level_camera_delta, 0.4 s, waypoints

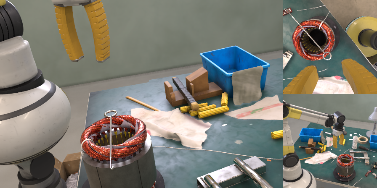R -142 218 661, 0 100 1, -91 0 41, 45. Camera 543, -6 43 90, 99 15 0

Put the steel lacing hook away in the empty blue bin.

R522597437499442500499
